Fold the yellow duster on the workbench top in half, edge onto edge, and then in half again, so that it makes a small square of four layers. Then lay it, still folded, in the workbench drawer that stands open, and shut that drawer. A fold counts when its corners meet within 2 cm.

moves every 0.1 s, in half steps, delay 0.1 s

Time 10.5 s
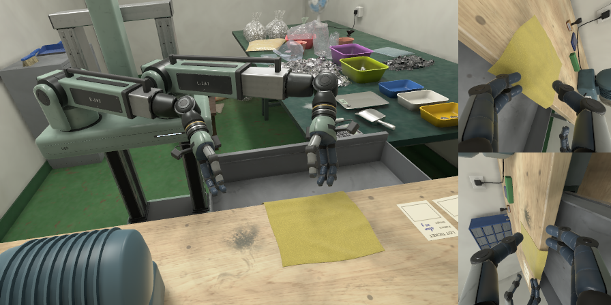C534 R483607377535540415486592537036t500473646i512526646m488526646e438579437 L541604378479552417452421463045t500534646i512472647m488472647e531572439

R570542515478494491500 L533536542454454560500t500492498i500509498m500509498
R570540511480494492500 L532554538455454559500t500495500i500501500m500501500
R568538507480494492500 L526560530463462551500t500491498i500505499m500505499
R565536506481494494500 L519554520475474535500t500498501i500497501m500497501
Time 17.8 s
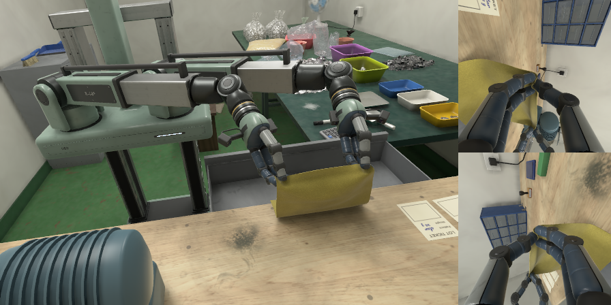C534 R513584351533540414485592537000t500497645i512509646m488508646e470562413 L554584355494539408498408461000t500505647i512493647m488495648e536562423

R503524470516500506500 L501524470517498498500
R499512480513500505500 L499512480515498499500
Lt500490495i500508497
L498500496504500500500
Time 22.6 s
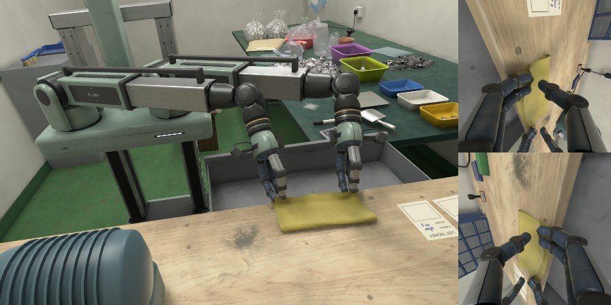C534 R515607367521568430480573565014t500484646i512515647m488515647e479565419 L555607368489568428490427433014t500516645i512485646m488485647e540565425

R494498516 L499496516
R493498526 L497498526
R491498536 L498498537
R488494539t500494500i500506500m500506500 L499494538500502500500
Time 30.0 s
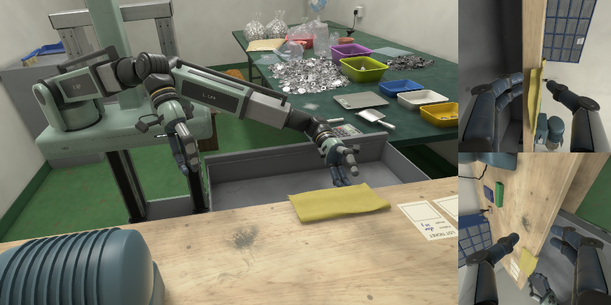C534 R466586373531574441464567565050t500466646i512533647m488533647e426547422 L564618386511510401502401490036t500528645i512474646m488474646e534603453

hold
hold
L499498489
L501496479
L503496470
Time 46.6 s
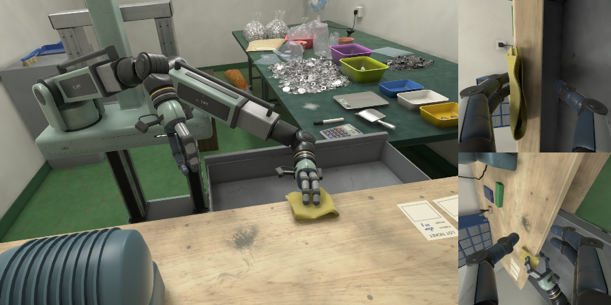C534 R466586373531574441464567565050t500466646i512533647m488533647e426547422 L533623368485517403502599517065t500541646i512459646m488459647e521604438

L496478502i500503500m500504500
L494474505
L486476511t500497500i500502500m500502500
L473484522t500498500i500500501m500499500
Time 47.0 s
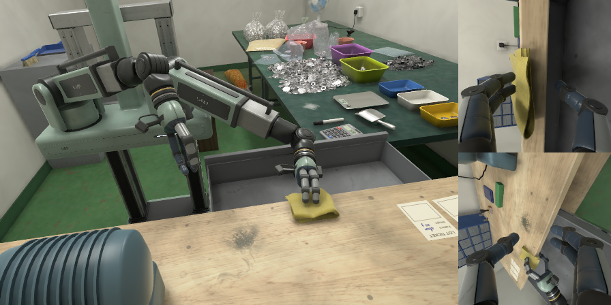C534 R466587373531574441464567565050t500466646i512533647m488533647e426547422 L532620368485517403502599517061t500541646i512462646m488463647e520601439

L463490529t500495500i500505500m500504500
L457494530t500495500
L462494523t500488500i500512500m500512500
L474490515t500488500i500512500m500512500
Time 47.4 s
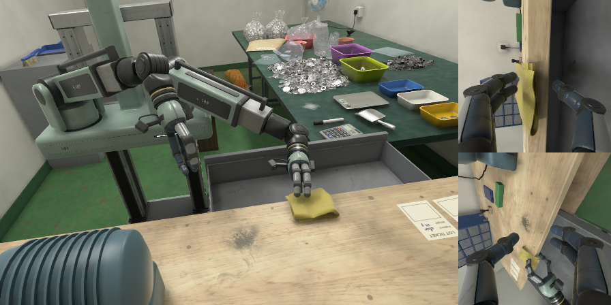C534 R466586373531574441464567565050t500466646i512533647m488533647e426547422 L527618372485517403502599517053t500536646i512466646m488466647e514599443

L484486508t500488500i500512500m500512500
L492484502t500497500i500501500m500501500
L496486500t500495498i500503499m500504499
Lt500495500i500504500m500505500
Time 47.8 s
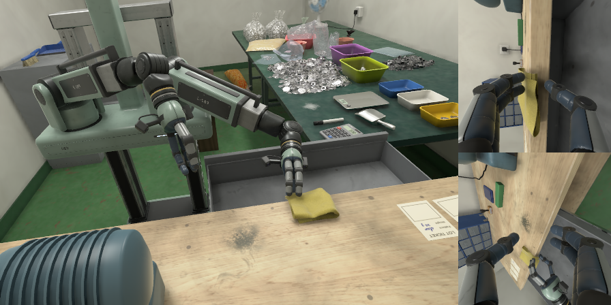C534 R466586373531574441464567565050t500466646i512533647m488533647e426547422 L524617374485517403502599517032t500525646i512476647m488476647e512598444

Li500505500m500505500
Lm500504501
Lt500495500i500504500m500505500
Lt500495500i500504500m500505500
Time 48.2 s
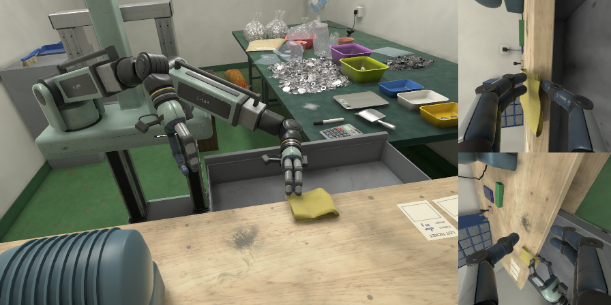C534 R466586373531574441464567565050t500466646i512533647m488533647e426547422 L524616374485517403502599517022t500520646i512480646m488481647e512597444

Lt500495500i500504500m500506500
Lt500495500i500504500m500505500
Lt500495500i500504500m500506500
Lt500495500i500504500m500506500
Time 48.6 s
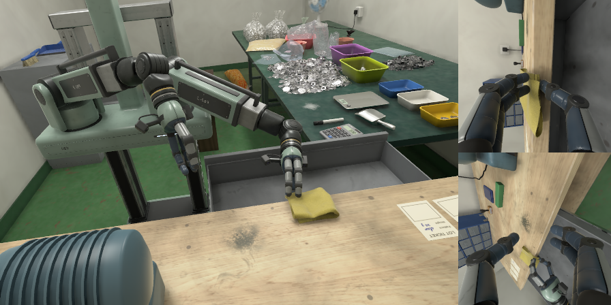C534 R466586373531574441464567565050t500466646i512533647m488533647e426547422 L524616374485517403502599517011t500513646i512485646m488487647e512597444

Lt500495500i500504500m500506499
Lt500495500i500505500m500507499
Lt500495500i500505500m500508499
Lt500495500i500505500m500503499
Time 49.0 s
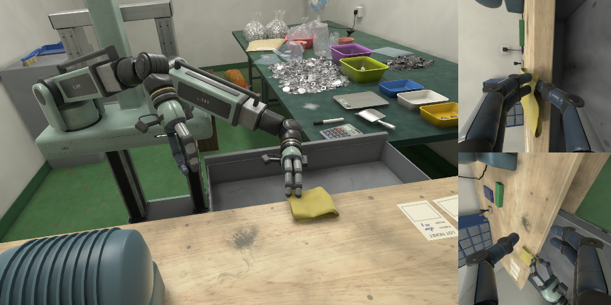C534 R466586373531574441464567565050t500466646i512533647m488533647e426547422 L524616374485517403502599517003t500508646i512489647m488488648e512597444

Lt500494500i500506500
Lt500494499i500506499
Lt500497499i500508499
Lt500494497i500506497m500507497
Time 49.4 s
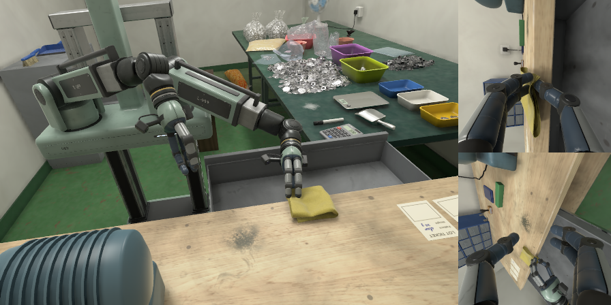C534 R466586373531574441464567565050t500466646i512533647m488533647e426547422 L524616374485517403502599517000t500506647i512490648m488488648e512597444

Lt500491496i500508497m500510497
Lt500489495i500509496m500511496
L499488498
L498470501
L498448505502500499500
L500430513504500498500t500492496i500508497m500507497
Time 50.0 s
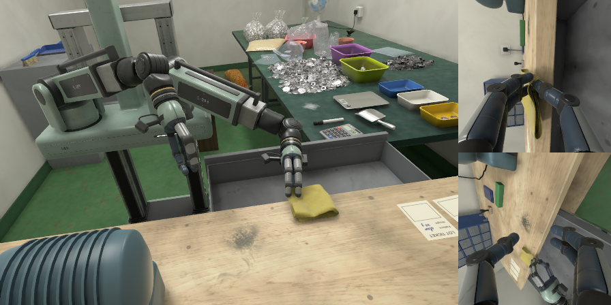C534 R466587373531574441464567565050t500466646i512533647m488533647e426547422 L524613374485517403502599517000t500505647i512490648m488490648e511594444

L503420521512500497500t500493497i500507497m500506498
L508416530525500497500
L509422533530500497500
L509434531530498497500m500507497
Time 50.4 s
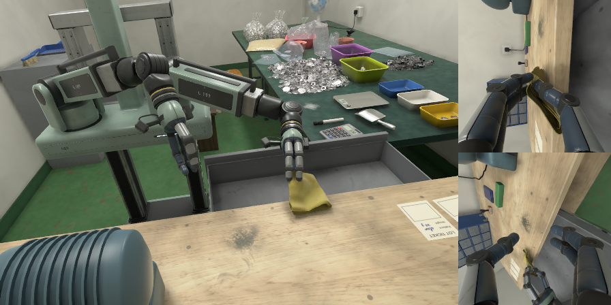C534 R466586373531574441464567565050t500466646i512533647m488533647e426547422 L525601378485526404504597525000t500505647i512490648m488490648e511579447

L507452523521498497500
Lt500492496
hold
Li500508497
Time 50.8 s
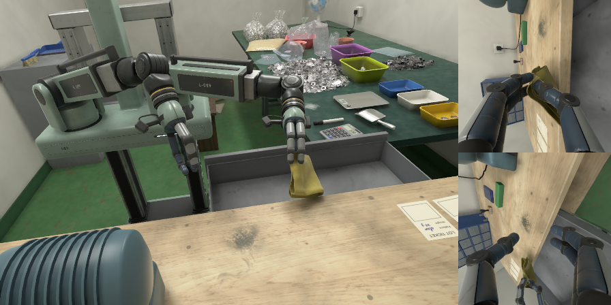C534 R466586373531574441464567565050t500466646i512533647m488533647e426547422 L526594382487537408505593536000t500506646i512490648m488490647e511571448

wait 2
Lt500491496m500507497
hold
L497498499
hold
L496498500502500499500
Lm500508497
Lt500490496i500509497
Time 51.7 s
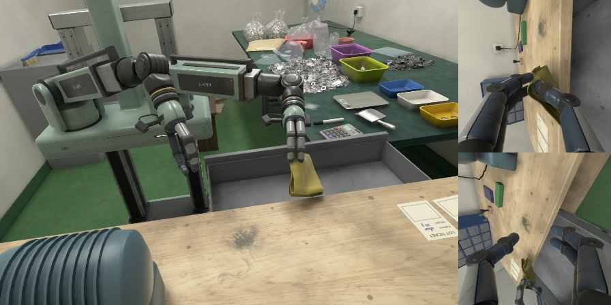C534 R466586373531574441464567565050t500466646i512533647m488533647e426547422 L526594382487537408505593537000t500506646i512490648m488491647e511571448

hold
hold
L500498500i500509496
hold
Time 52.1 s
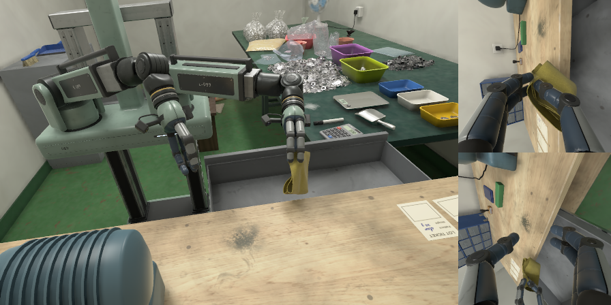C534 R466586373531574441464567565050t500466646i512533647m488533647e426547422 L526594382487537408505593537000t500506647i512490648m488490647e511570448

Lt500490495
hold
hold
hold
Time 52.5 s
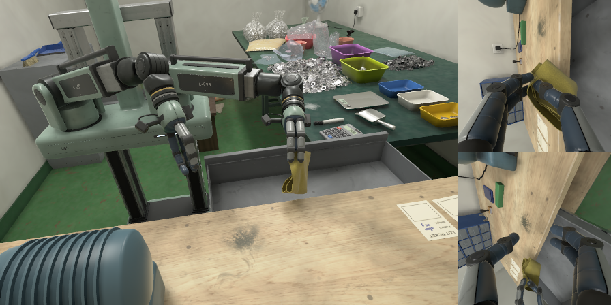C534 R466586373531574441464567565050t500466646i512533647m488533647e426547422 L526594382487537408505593537000t500505646i512490648m488490647e511570448

hold
hold
hold
hold
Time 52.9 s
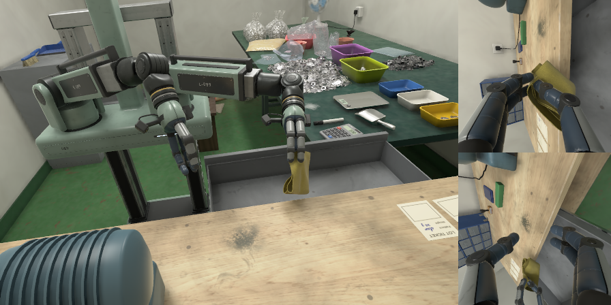C534 R466586373531574441464567565050t500466646i512533647m488533647e426547422 L526594382487537408505593537000t500505646i512490648m488490647e511570448

hold
hold
hold
hold
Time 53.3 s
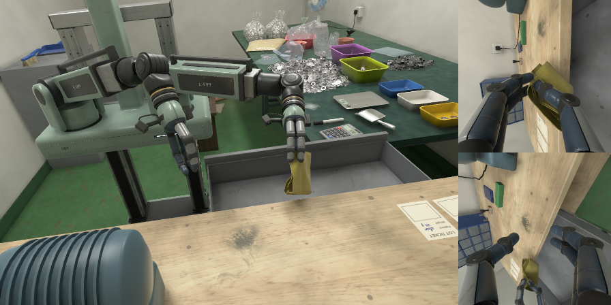C534 R466586373531574441464567565050t500466646i512533647m488533647e426547422 L526594382487537408505593537000t500505646i512490648m488490647e511570448

hold
hold
hold
hold
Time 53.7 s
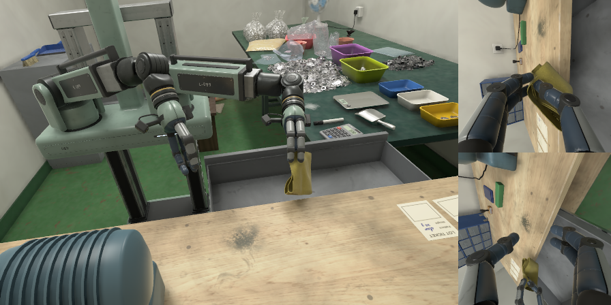C534 R466586373531574441464567565050t500466646i512533647m488533647e426547422 L526594382487537408505593537000t500505646i512490648m488490647e511570448

L514510515506502499500
L532522533514506497500
L552536553522508496500
L565546562529508495500
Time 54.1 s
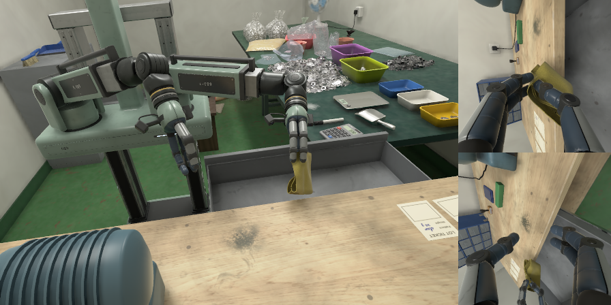C534 R466586373531574441464567565050t500466646i512533647m488533647e426547422 L530597386485543411507590542000t500505646i512490648m488490647e516570450

L569560551530508494500
L569572531529508495500
L563584507524506495500
L560588491521506497500
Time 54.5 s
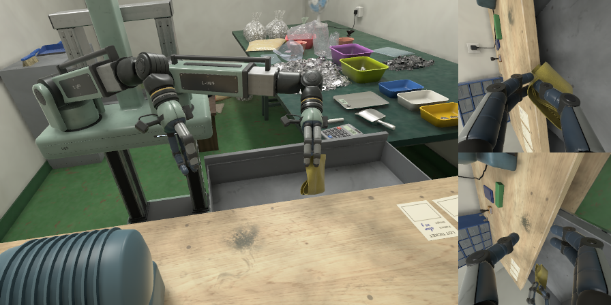C534 R466586373531574441464567565050t500466646i512533647m488533647e426547422 L541609393482557419512583555000t500506646i512491648m488490647e528573450

L547590486518504496500
L531588490518504496500
L512582501518502496500
L494576510518500496500
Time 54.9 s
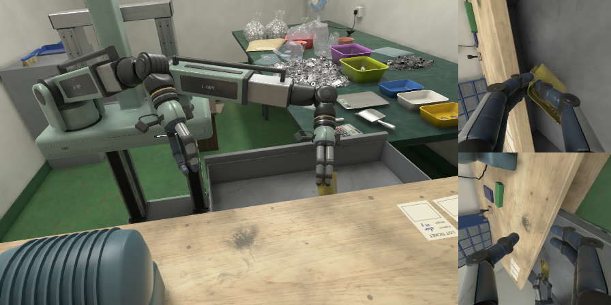C534 R466587373531574441464567565050t500466646i512533647m488533647e426547422 L548624391482565426515576563000t500506646i512491648m488491647e535581445

L482566518515500495500
L473560522513500496500
L472552525512500497500
L470548526510500497500
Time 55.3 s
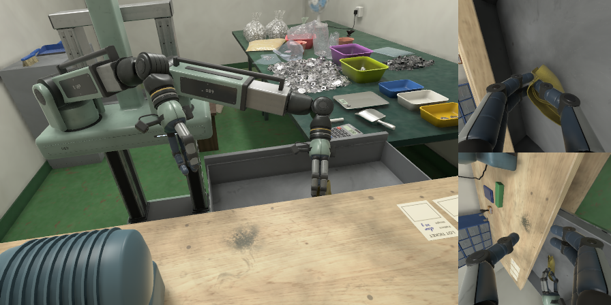C534 R466586373531574441464567565050t500466646i512533647m488533647e426547422 L545635395483570431516571568000t500506646i512491648m488491647e532587446

L472542525510500497500
L470540526510500497500
L472536525508500498500
L473534522508500498500
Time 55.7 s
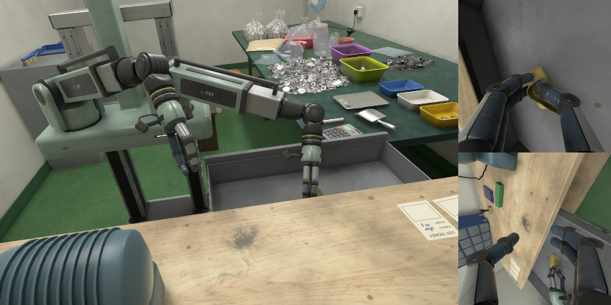C534 R466586373531574441464567565050t500466646i512533647m488533647e426547422 L540642399484574435517567572000t500506646i512491648m488491647e527591448

L477528518506500499500
L482520513506500499500
hold
L494504505
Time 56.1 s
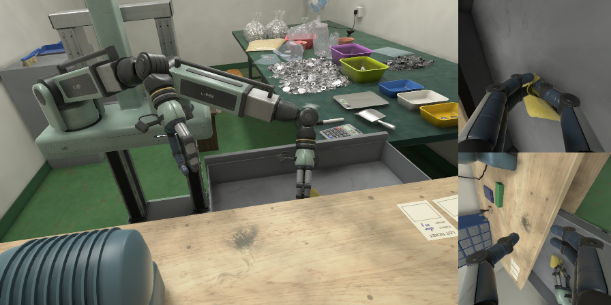C534 R466586373531574441464567565050t500466646i512533647m488533647e426547422 L537646402485576437518565574000t500506646i512491648m488491647e524593449

L496500502
hold
hold
L490498503
L480498505500502500500
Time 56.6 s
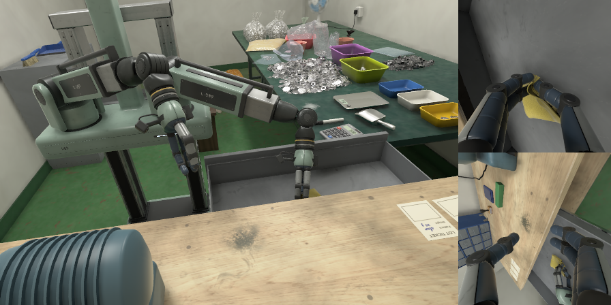C534 R466586373531574441464567565050t500466646i512533647m488533647e426547422 L537647402485576437518565574000t500506646i512491648m488491647e523593449

L469500510
L464500513500504500500
L462500514500504500500
L464498513500504500500
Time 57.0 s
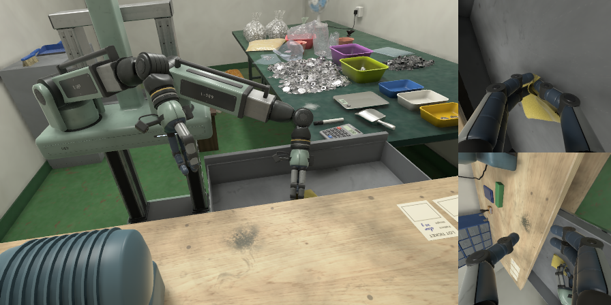C534 R466586373531574441464567565050t500466646i512533647m488533647e426547422 L532647404484576438519565574000t500506646i512491648m488491647e519593451

L469498510
L477498507500502500500
L486498503500502500500
hold
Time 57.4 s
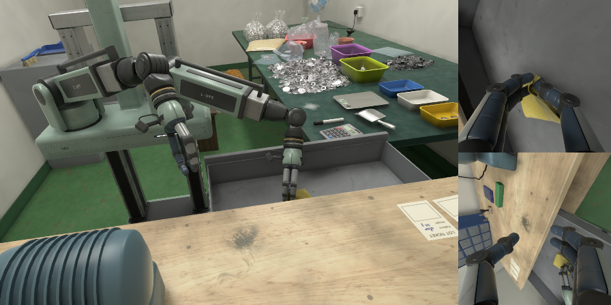C534 R466586373531574441464567565050t500466646i512533647m488533647e426547422 L528647406483576438520565574000t500506646i512491648m488491647e515593452

hold
hold
hold
R499498498509500505500
R499498498520500510500
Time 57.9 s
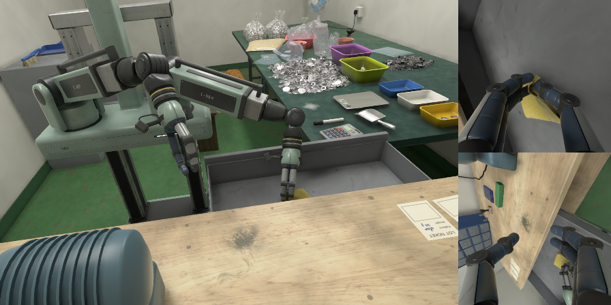C534 R466587373531575442464566566050t500466646i512533647m488533647e427546422 L527647406482576438520565574000t500506646i512491648m488491647e515593452

R500496496528500516500
R500496496530500516500
R500496496528500516500
R499496498523500511500
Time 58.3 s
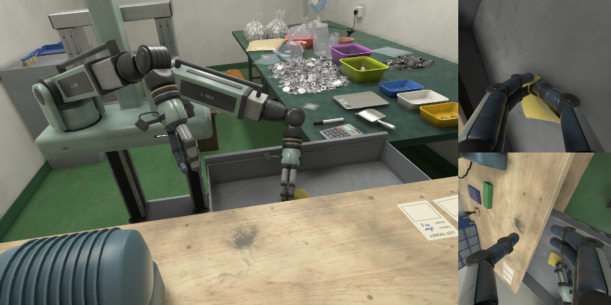C534 R466586372524586454459552575050t500466646i512533647m488533647e432541414 L527647406482576438520565574000t500506646i512491648m488491647e515593452

R499496498515500508500
hold
hold
hold
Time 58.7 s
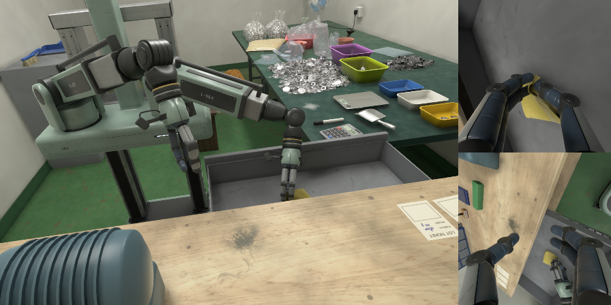C534 R466586373521589460457545578050t500466646i512533647m488533647e434539411 L527647406482576438520565574000t500506646i512491648m488491647e515593452

hold
Lt500492496i500507497m500507497
Lt500500498i500501498m500501498
Lt500510499i500494499m500494499
Lt500513499i500491499m500491499
Lt500513500i500491500m500491501
Lt500507500i500495500
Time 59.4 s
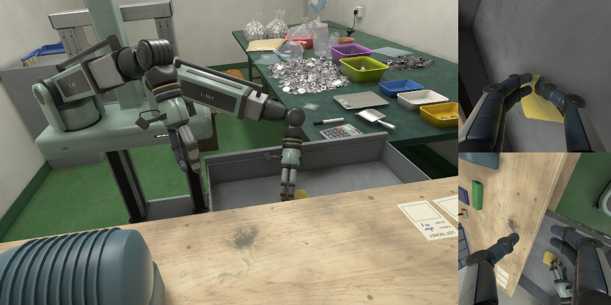C534 R466586373521589460457545578050t500466646i512533647m488533647e434539411 L527647406482576438520565574013t500515645i512485646m488485646e515593452

Lt500502500m500498500
hold
L495496504
L490492512502500499500
L484488521504500498500
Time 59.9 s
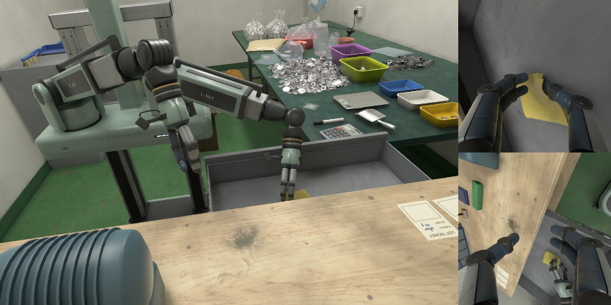C534 R466586373521589460457545578050t500466646i512533647m488533647e434539411 L527647406482576438520565574020t500519645i512482646m488482646e515593453

L480484527505500497500
L480470527506500499500
L484452521508500498500
L492430520t500498500i500501500
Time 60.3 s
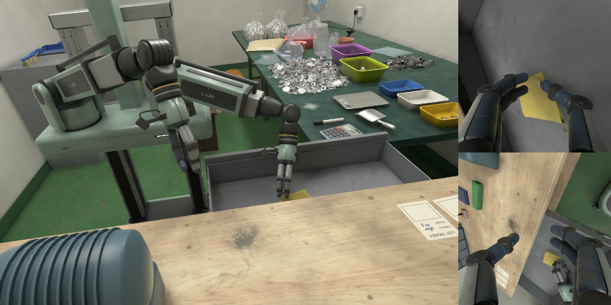C534 R466586373521589460457545578050t500466646i512533647m488533647e434539411 L524644410483578440521562575020t500519645i512482646m488482646e511588455

L502410519507500501500t500495498i500503499m500503499
L516402523504496503500t500499500i500501500m500501500
L532402529500492500500t500497499i500503500m500503500
L538414533496490500500t500501501i500499501m500499501
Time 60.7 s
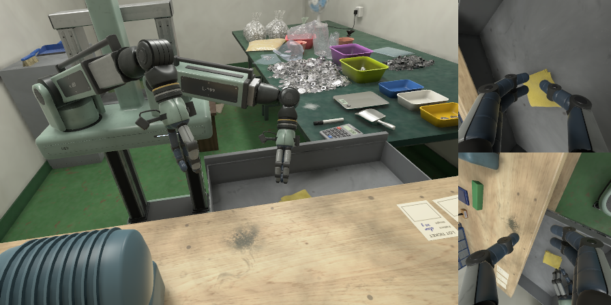C534 R466586373521589460457545578050t500466646i512533647m488533647e434539411 L525630414484580442520560578016t500517645i512484646m488483646e512576457

L535430530495490498500t500497499i500502499m500502499
L526452521496492500500t500500501i500501500m500501500
L514472511t500497499i500503499m500503499
Lt500501500i500500501m500499500
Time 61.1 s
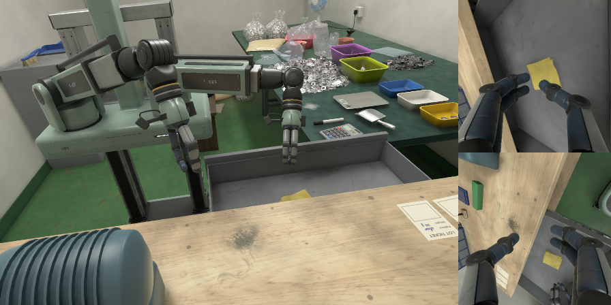C534 R466586373521589460457545578050t500466646i512533647m488533647e434539411 L531619418487579440516562577013t500515645i512485646m488485646e514570462

Lt500497499i500503500m500502500
Lt500500501i500499500m500499500
Lt500497499i500502499m500502500
L501498502t500498501i500504500m500503501
L517496521497496499500t500497501i500504501
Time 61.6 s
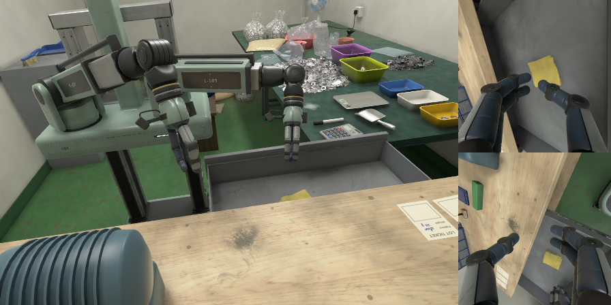C534 R466586373521589460457545578050t500466646i512533647m488533647e434539411 L531618419487578439515562577010t500513644i512486646m488486646e515570462

L535494545496490500500m500503501
L562490577494482501500t500496499i500503499m500503499
L582488600491476500500t500499500i500501500m500502500
L595488614491472500500
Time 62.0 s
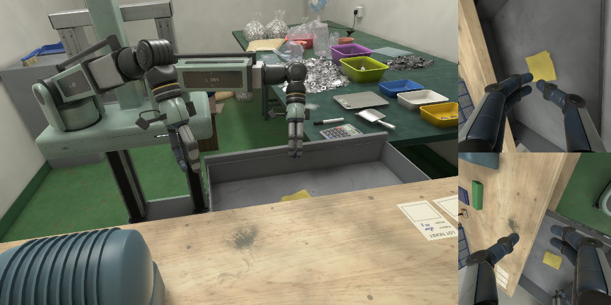C534 R466586373521589460457545578050t500466646i512533647m488533647e434539411 L538617427491577437510564576003t500510645i512490646m488489646e520570471

L599490621491472500500
L598496624491474500500t500501500
L594504621491478500500
L587518616493480499500
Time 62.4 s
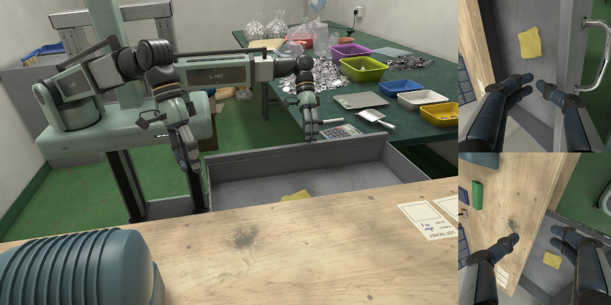C534 R466586373521589460457545578050t500466646i512533647m488533647e434539411 L555616446501573432499568573003t500511645i512490647m488490647e531571489

L579536604494482501500
L555568573497486499500
L533594540
L514608511
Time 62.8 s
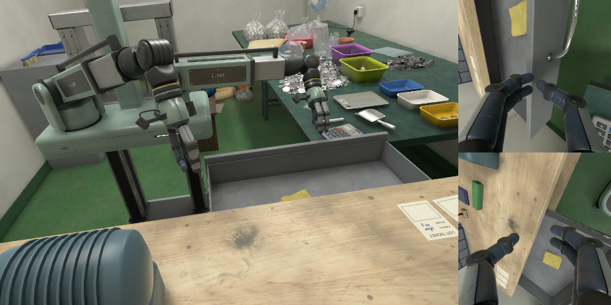C534 R466586373521589460457545578050t500466646i512533647m488533647e434539411 L567624462507570429492571570004t500511645i512490647m488490647e539580501

L505604496
L500582482
L499558471
L501538462
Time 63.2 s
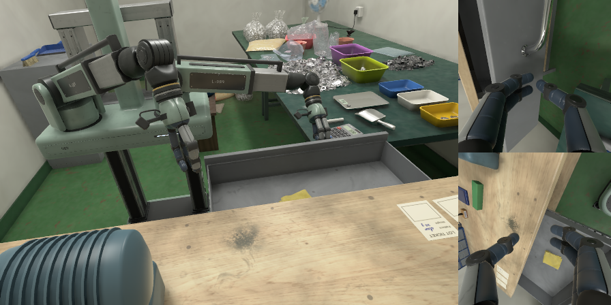C534 R466586373521589460457545578050t500466646i512533647m488533647e434539411 L569640461508570429492571570004t500511645i512490647m488490647e540592499

L503526456500500500500
L505514451
L505508446
L506506426495500498500i500498500
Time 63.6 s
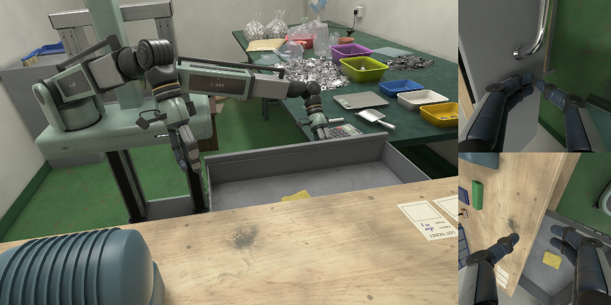C534 R466586373521589460457545578050t500466646i512533647m488533647e434539411 L569644455508570429491571570002t500511645i512492646m488492646e540595494

L509504409488500499500
L511502395484500499500m500497500
L511502386483500497500i500496501m500497501
L513502380481500498500m500496501
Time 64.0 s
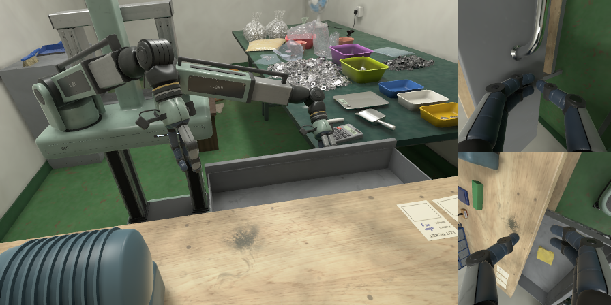C534 R466586373521589460457545578050t500466646i512533647m488533647e434539411 L571645441508566425492576565002t500511645i512492646m488492646e542599484

L512502378481500498500
L512500378481500498500i500496501
L512500378480500496500i500496502m500496502
L512500378479500497500i500495502m500495502
